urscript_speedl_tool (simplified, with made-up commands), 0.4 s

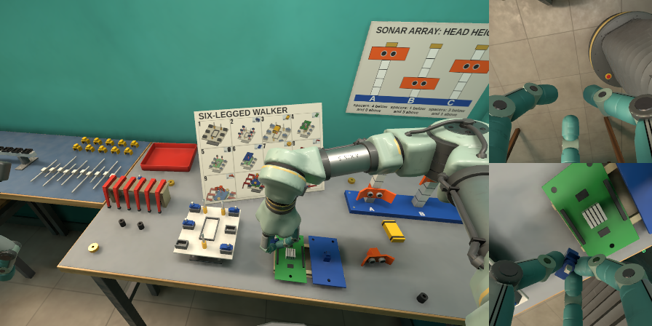R 73 511 340, 1 100 7, 33 6 -94, 8, tips 0 -15 147, 7 8 145, -7 8 145. L -353 322 162, 0 100 0, 97 0 23, 30, tips 0 23 147, 20 -11 147, -20 -11 147. Base. Head -13 38. Camera 604, 0 62 79, 100 0 0

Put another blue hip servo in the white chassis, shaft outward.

right: speedl(in_tool([-0.166, -0.141, -0.007, 0.03, 0.01, 0.79]), a=5)
right: rq_move(255)
right: set_thumb([0.000, 0.000, 0.000])
right: set_index([0.000, 0.000, 0.000])
right: set_middle([0.000, 0.000, 0.000])
left: speedl(in_tool([0.000, -0.002, 0.001, 0.00, 0.00, 0.00]), a=5)
left: rq_move(201)
left: set_thumb([0.000, 0.000, 0.000])
left: set_index([0.000, 0.000, 0.000])
left: set_middle([0.000, 0.000, 0.000])
set_base([0.000, 0.000, 0.000])
set_head([0.00, 0.00])
